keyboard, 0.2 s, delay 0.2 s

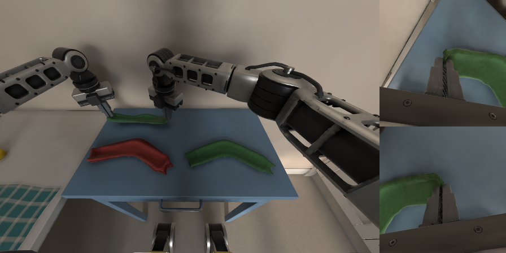R -87 354 374, -5 100 3, 85 6 -52, 2. L -329 355 392, 5 100 2, 92 -5 38, 3. Base. Head 0 48. Camera 556, 0 74 67, 100 0 0

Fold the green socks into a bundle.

R> d20 r16 s9 x1 L> d20 r16 s10 z2
